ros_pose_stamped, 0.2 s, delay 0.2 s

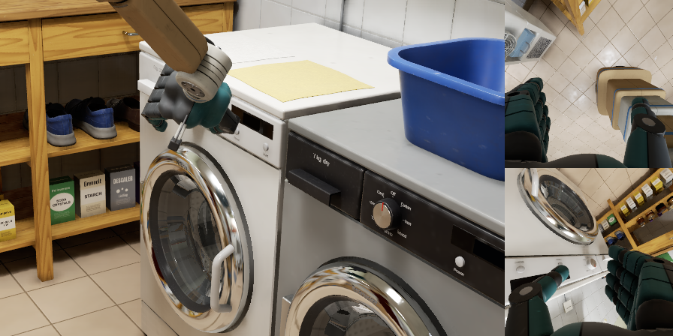R 364 -680 831, 78 26 -56, -6 93 35, 72, tips 0 -52 181, 43 46 184, 14 46 184, -14 46 184, -43 46 184. L 302 338 845, 0 0 -100, 0 -100 0, 156, tips 0 97 180, 43 -93 183, 14 -93 183, -14 -93 183, -43 -93 183. Camera -1138 -1053 1355, 91 15 -38, 18 -98 5
right_pose: {position: {x: 0.3643, y: -0.6804, z: 0.8309}, orientation: {x: 0.053, y: 0.882, z: 0.175, w: 0.434}}
right_gripper: {position: 0.0718}
right_thumb: {thumb_x: 0.0000, thumb_y: -0.0520, thumb_z: 0.1807}
right_index: {index_x: 0.0427, index_y: 0.0456, index_z: 0.1836}
right_middle: {middle_x: 0.0142, middle_y: 0.0456, middle_z: 0.1836}
right_ring: {ring_x: -0.0142, ring_y: 0.0456, ring_z: 0.1836}
right_little: {little_x: -0.0427, little_y: 0.0456, little_z: 0.1836}
left_pose: {position: {x: 0.3016, y: 0.3384, z: 0.8452}, orientation: {x: 1.000, y: 0.000, z: 0.000, w: 0.001}}
left_gripper: {position: 0.1564}
left_thumb: {thumb_x: 0.0000, thumb_y: 0.0966, thumb_z: 0.1803}
left_index: {index_x: 0.0427, index_y: -0.0933, index_z: 0.1835}
left_middle: {middle_x: 0.0142, middle_y: -0.0933, middle_z: 0.1835}
left_ring: {ring_x: -0.0142, ring_y: -0.0933, ring_z: 0.1834}
left_little: {little_x: -0.0427, little_y: -0.0933, little_z: 0.1835}

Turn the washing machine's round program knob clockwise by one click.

right_pose: {position: {x: 0.3973, y: -0.6387, z: 0.8175}, orientation: {x: 0.103, y: 0.811, z: 0.131, w: 0.560}}
right_gripper: {position: 0.0674}
right_thumb: {thumb_x: 0.0000, thumb_y: -0.0481, thumb_z: 0.1806}
right_index: {index_x: 0.0427, index_y: 0.0446, index_z: 0.1836}
right_middle: {middle_x: 0.0142, middle_y: 0.0446, middle_z: 0.1836}
right_ring: {ring_x: -0.0142, ring_y: 0.0446, ring_z: 0.1836}
right_little: {little_x: -0.0427, little_y: 0.0446, little_z: 0.1836}
left_pose: {position: {x: 0.3016, y: 0.3382, z: 0.8452}, orientation: {x: 1.000, y: 0.000, z: 0.001, w: 0.002}}
